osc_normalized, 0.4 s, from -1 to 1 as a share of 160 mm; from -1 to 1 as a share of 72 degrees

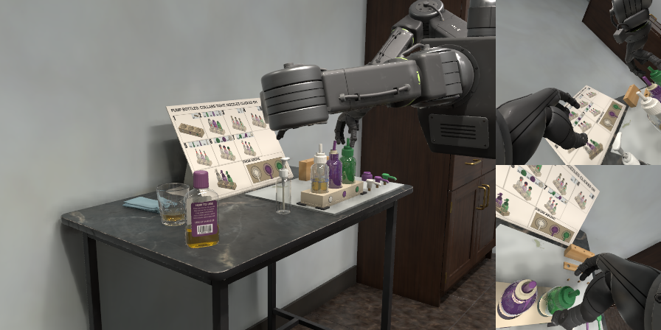R 445 -129 161, -1 1 -100, 87 -50 -1, 63, tips 21 -5 102, 20 71 105, 5 70 105, -8 34 56, -18 33 50. L 474 142 222, 48 -43 -77, -57 52 -64, 25, tips 6 -21 104, 17 -79 105, 5 -37 53, -9 -36 47, -18 -35 42. Base. Camera -309 1153 397, 65 -73 -20, -75 -66 -1

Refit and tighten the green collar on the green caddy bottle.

[0.001, -0.004, -0.001, 0.000, 0.000, 0.000, -0.25, -0.028, 0.040, 0.009, 0.000, 0.000, 0.000, 0.000, 0.000, 0.000, 0.000, 0.000, 0.000, 0.000, 0.000, 0.000, 0.001, -0.004, 0.000, 0.000, 0.000, 0.000, 0.39, 0.000, 0.000, 0.000, 0.000, 0.000, 0.000, 0.000, 0.000, 0.000, 0.000, 0.000, 0.000, 0.000, 0.000, 0.000, 0.000, -0.001, -0.001]
